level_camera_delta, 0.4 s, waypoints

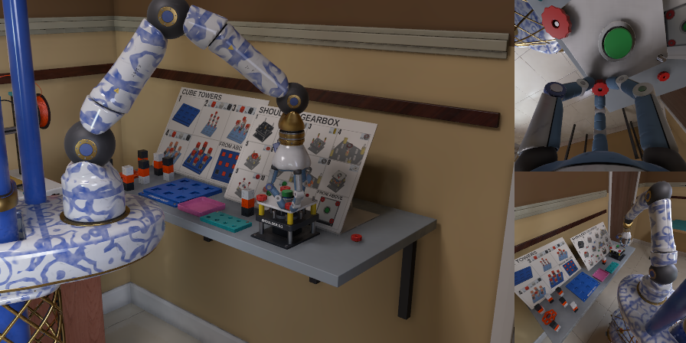R 82 476 1340, 0 100 0, 98 0 -19, 21, tips 0 -18 146, 16 9 146, -16 9 145. Base. Camera 583, 0 28 96, 100 0 0

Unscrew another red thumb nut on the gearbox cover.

R500499500500399500486t500512494i487491492m515494493 B500500500
